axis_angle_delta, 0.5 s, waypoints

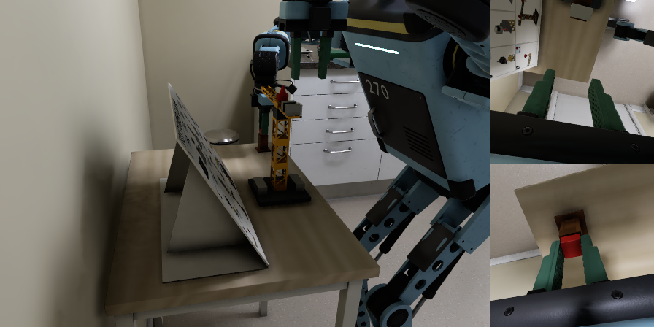R 326 -320 71, 1 0 -100, 5 100 0, 22. L 378 121 330, 0 1 -100, -100 6 0, 41. Base. Camera 668 781 456, -23 -89 -40, -97 25 1

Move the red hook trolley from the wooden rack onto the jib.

right position: 0.0 0.0 2.5; rotation: -0.21 -0.71 -0.67 0.1; gripper: 0.0
left position: 0.0 0.0 0.0
